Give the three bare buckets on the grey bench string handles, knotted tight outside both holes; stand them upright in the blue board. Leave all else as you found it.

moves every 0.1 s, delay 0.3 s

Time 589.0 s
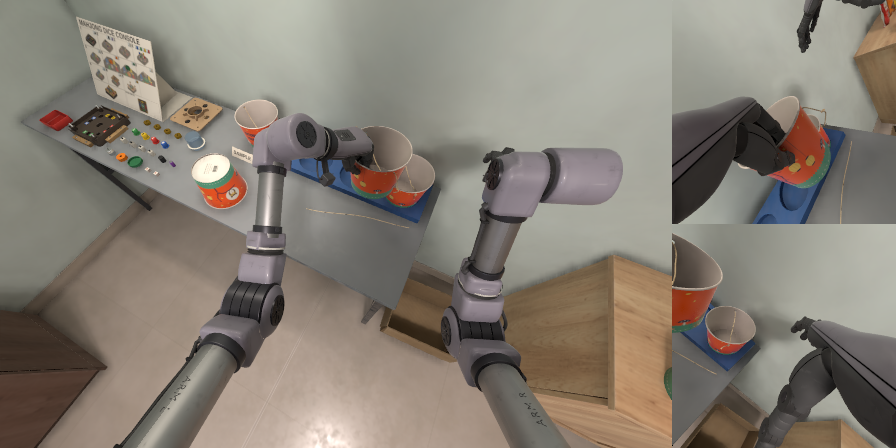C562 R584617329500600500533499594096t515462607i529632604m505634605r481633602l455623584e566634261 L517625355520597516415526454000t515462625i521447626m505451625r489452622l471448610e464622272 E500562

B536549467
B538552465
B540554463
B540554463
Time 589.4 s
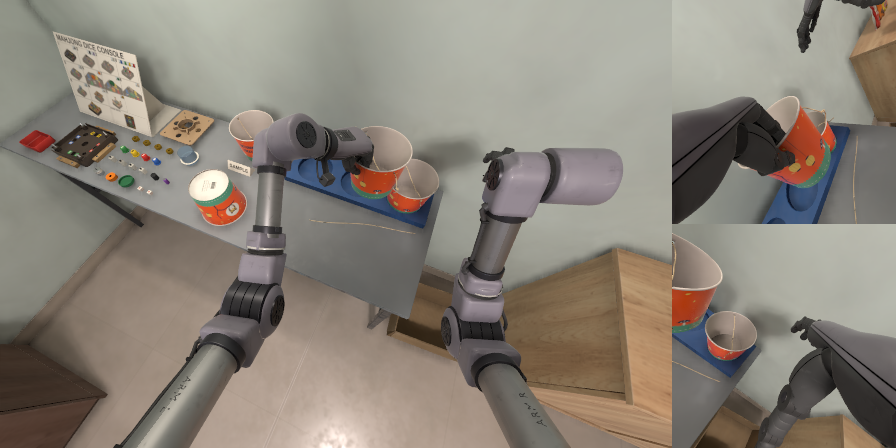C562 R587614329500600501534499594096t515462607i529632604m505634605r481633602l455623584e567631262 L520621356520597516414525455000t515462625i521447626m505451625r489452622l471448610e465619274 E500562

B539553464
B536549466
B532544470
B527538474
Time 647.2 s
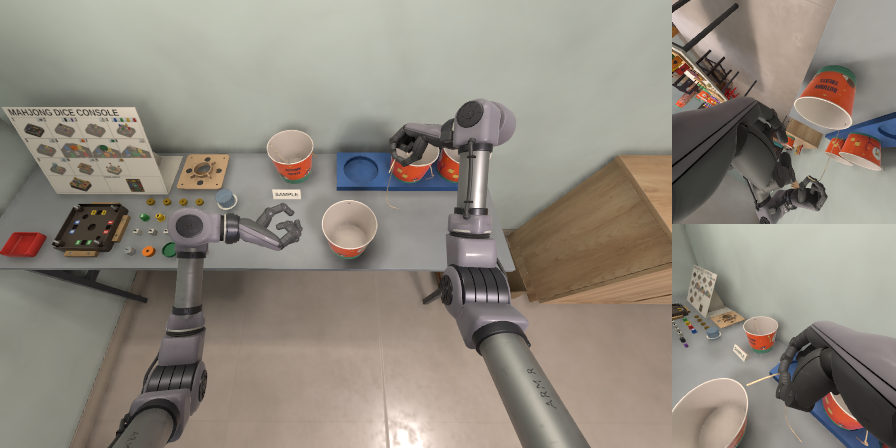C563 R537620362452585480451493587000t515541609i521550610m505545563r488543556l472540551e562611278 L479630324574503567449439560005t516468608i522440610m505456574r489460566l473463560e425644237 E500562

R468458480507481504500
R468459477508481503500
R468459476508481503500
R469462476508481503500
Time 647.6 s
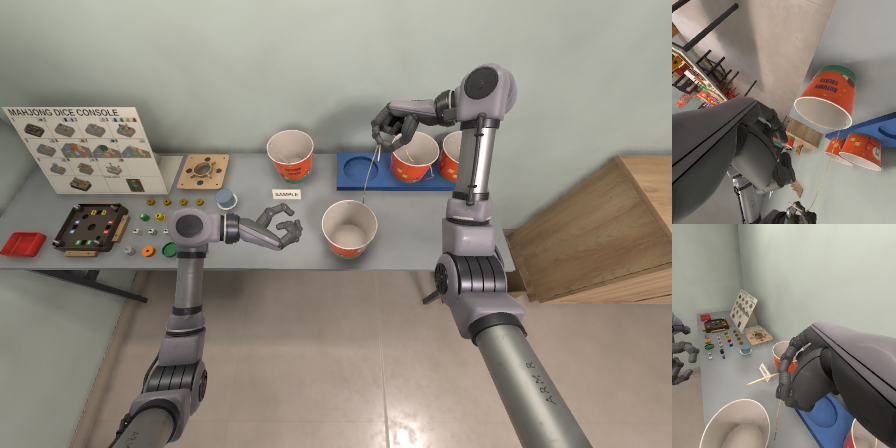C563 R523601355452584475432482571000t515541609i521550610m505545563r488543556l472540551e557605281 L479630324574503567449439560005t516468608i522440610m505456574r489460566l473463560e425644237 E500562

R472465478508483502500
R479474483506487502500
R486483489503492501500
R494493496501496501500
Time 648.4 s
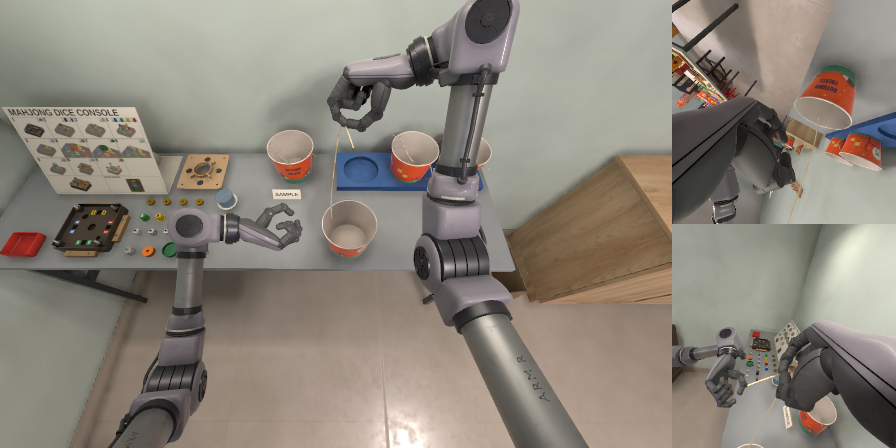C563 R505578340458586473412468536000t515541609i521550610m505545563r488543556l472540551e547596284 L479630324574503567449439560005t516468608i522440610m505456574r489460566l473463560e425644237 E500562

B496495500
B489485500
B482475500
B481473500
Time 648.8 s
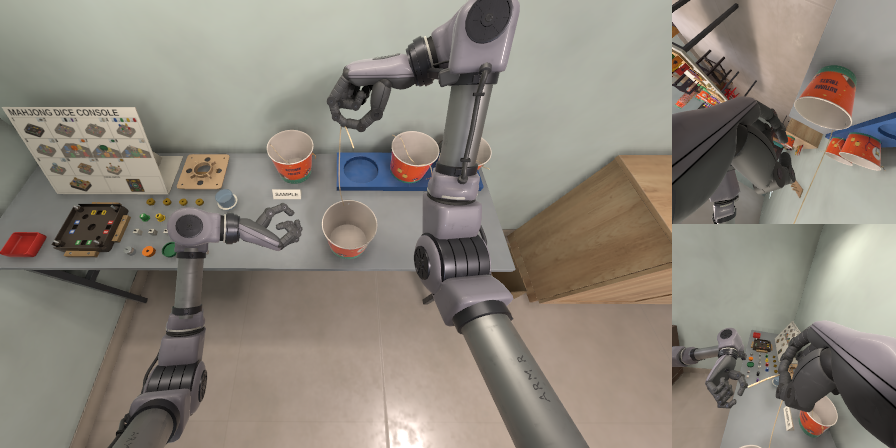C563 R505578340457586473412468536000t515541609i521550610m505545563r488543556l472540551e548596284 L479630324574503567449439560005t516468608i522440610m505456574r489460566l473463560e426644236 E500562

B487481500
hold
hold
hold
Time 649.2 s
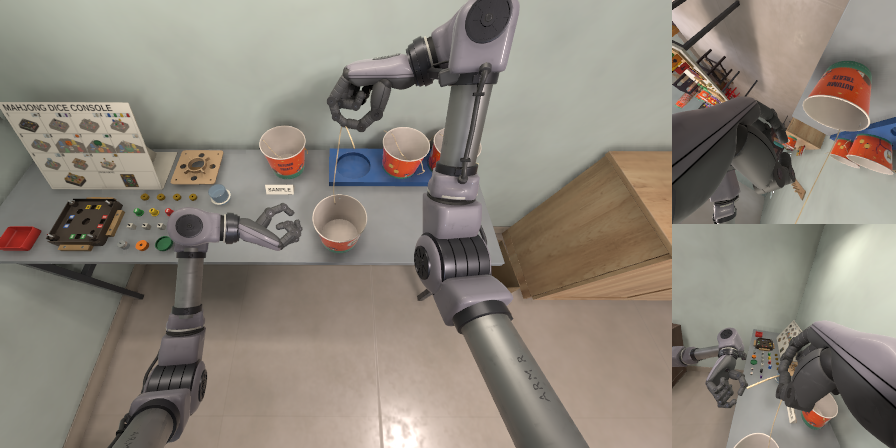C562 R504579337457586473412468537000t515541609i521550610m505545563r488543556l472540551e545596281 L478630321575503566449439561005t516468608i522440610m505456574r489460566l473463560e423644234 E500562

hold
hold
hold
hold
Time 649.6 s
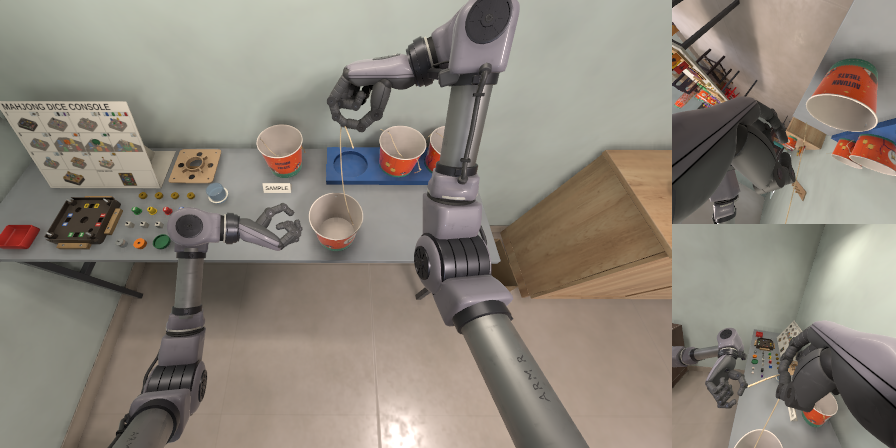C562 R503576342457586473412468536000t515541609i521550610m505545563r488543556l472540551e546594286 L477628326574503567449439560005t516468608i522440610m505456574r489460566l473463560e424642238 E500562

hold
hold
hold
hold
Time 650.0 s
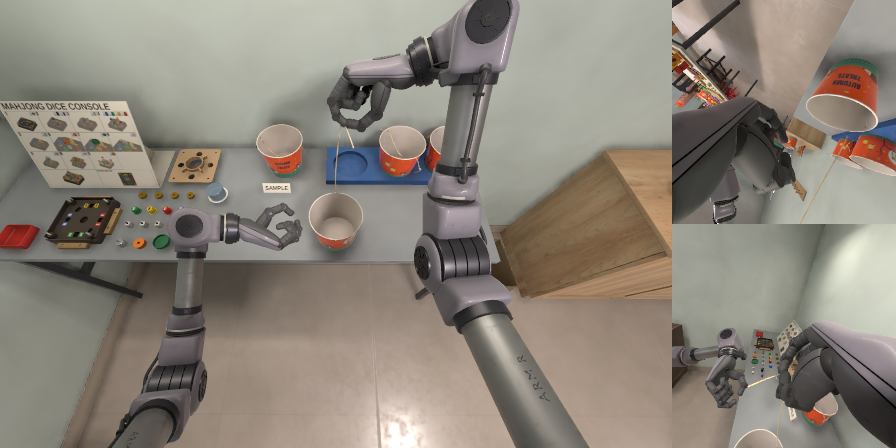C562 R504576342457586473412468536000t515541609i521550610m505545563r488543556l472540551e546594286 L478628326574503567449439560005t516468608i522440610m505456574r489460566l473463560e424642238 E500562

hold
hold
hold
hold
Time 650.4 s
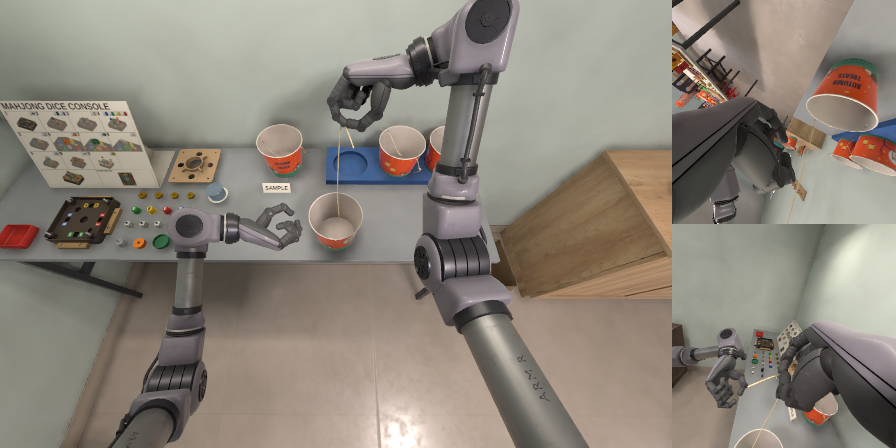C562 R504576342457586473412468536000t515541609i521550610m505545563r488543556l472540551e546594286 L478628326574503567449439560005t516468608i522440610m505456574r489460566l473463560e424642238 E500562

hold
hold
hold
hold
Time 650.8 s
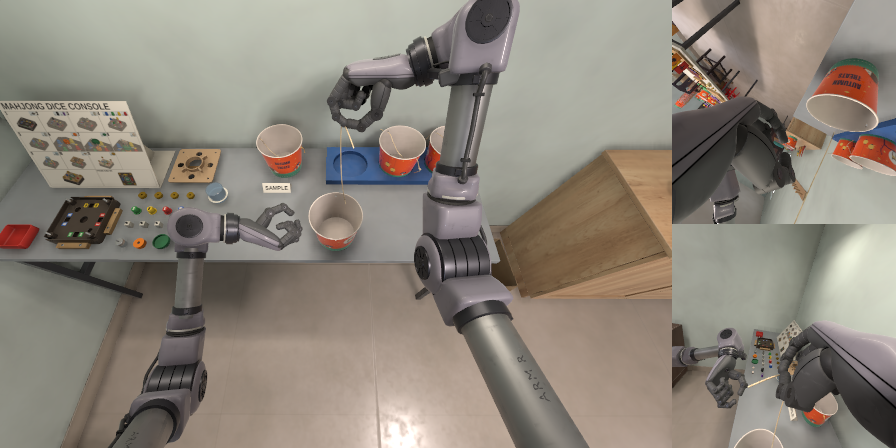C562 R504576342457586473412468536000t515541609i521550610m505545563r488543556l472540551e546594286 L478628326574503567449439560005t516468608i522440610m505456574r489460566l473463560e424642238 E500562

hold
hold
hold
hold
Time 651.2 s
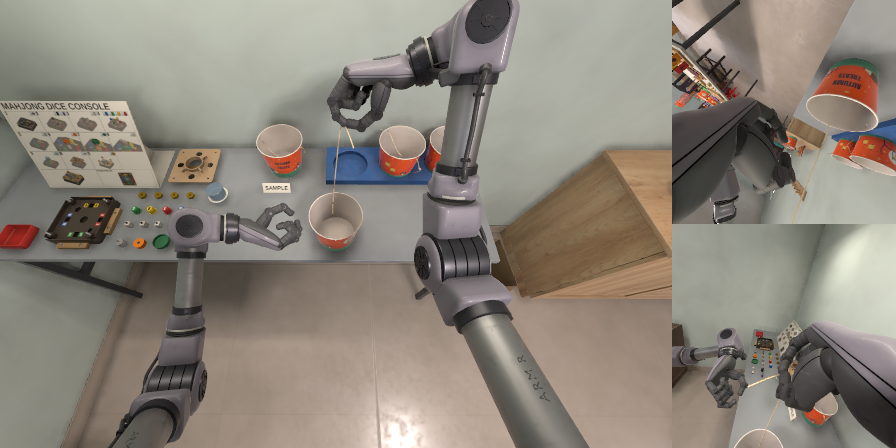C562 R504576342457586473412468536000t515541609i521550610m505545563r488543556l472540551e546594286 L478628326574503567449439560005t516468608i522440610m505456574r489460566l473463560e424642238 E500562

hold
hold
hold
hold
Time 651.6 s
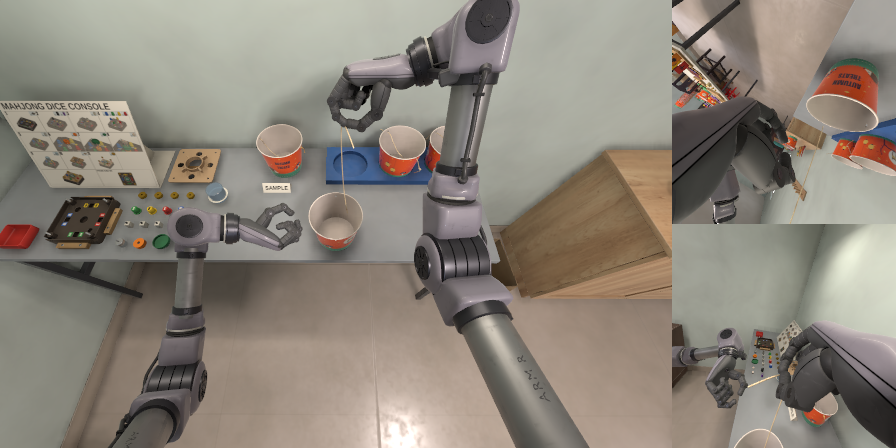C562 R504576342457586473412468536000t515541609i521550610m505545563r488543556l472540551e546594286 L478628326574503567449439560005t516468608i522440610m505456574r489460566l473463560e424642238 E500562

hold
hold
hold
hold
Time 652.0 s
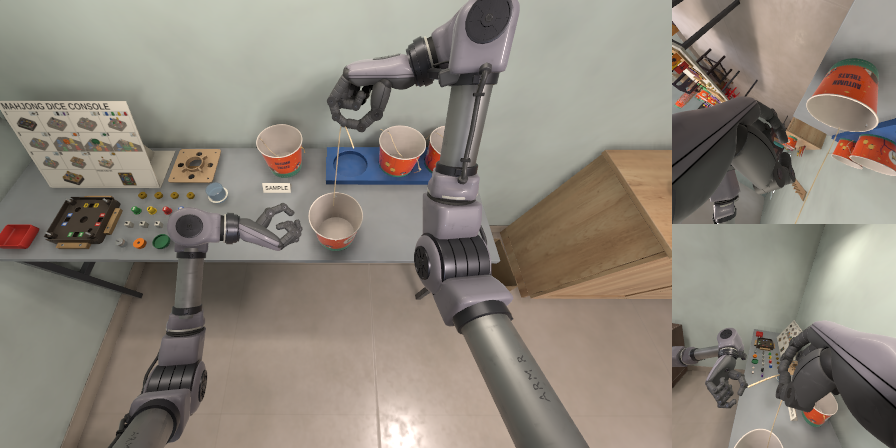C562 R504576342457586473412468536000t515541609i521550610m505545563r488543556l472540551e546594286 L478628326574503567449439560005t516468608i522440610m505456574r489460566l473463560e424642238 E500562

hold
hold
hold
hold
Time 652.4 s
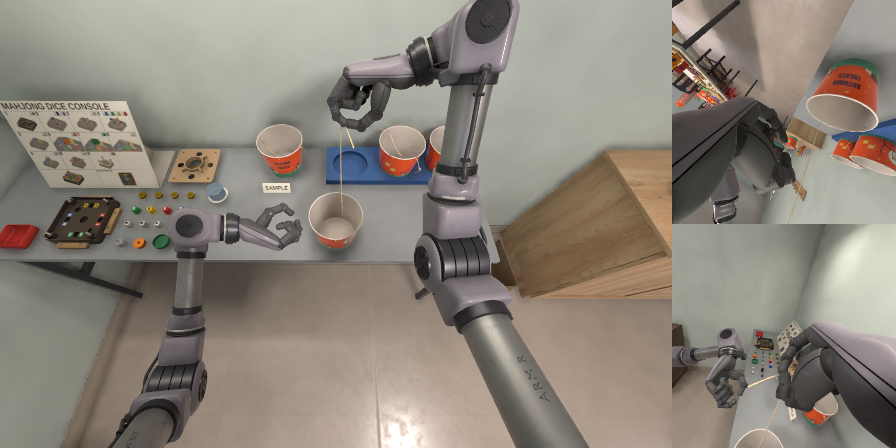C562 R504576342457586473412468536000t515541609i521550610m505545563r488543556l472540551e546594286 L478628326574503567449439560005t516468608i522440610m505456574r489460566l473463560e424642238 E500562

hold
hold
hold
hold
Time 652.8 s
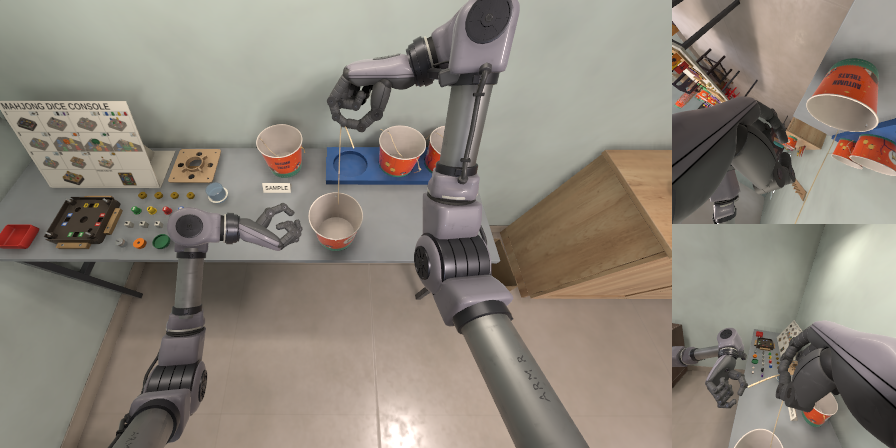C562 R504576342457586473412468536000t515541609i521550610m505545563r488543556l472540551e546594286 L478628326574503567449439560005t516468608i522440610m505456574r489460566l473463560e424642238 E500562

hold
hold
hold
hold
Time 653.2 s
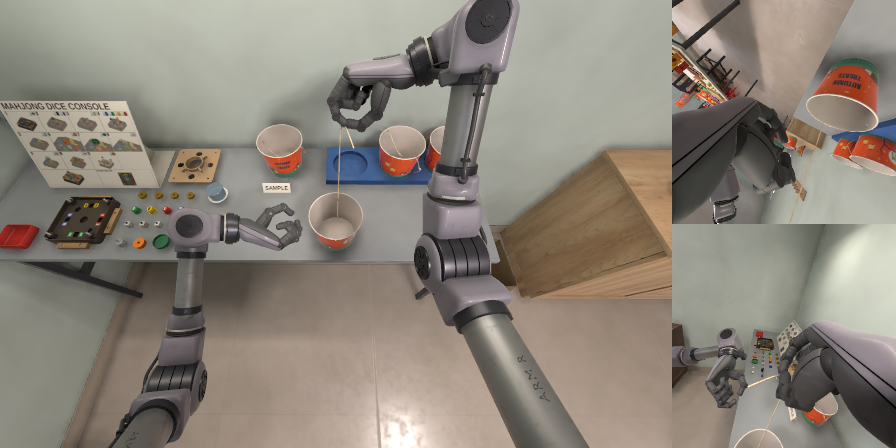C562 R504576342457586473412468536000t515541609i521550610m505545563r488543556l472540551e546594286 L478628326574503567449439560005t516468608i522440610m505456574r489460566l473463560e424642238 E500562

hold
hold
hold
hold
